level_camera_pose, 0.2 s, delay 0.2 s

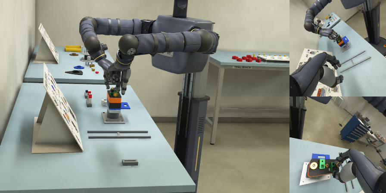R -119 474 1847, 1 100 0, 94 -1 -35, 22, tips 15 28 125, 24 65 125, 7 65 125, -10 41 66, -21 39 59. L -59 403 1537, 0 100 0, 30 0 -96, 26, tips 14 -26 124, 24 -67 125, 6 -67 125, -10 -40 66, -22 -39 60. Base. Camera 1490, 2 27 96, 100 -8 0
R470618712501600500594499465022t500500500i500500500m500500500r500500500l500500500 L485601634500600500530500404026t500500500i500500500m500500500r500500500l500500500 B500500500

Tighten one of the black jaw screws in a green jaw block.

R470620712500600500600500493021t499501500l500500499
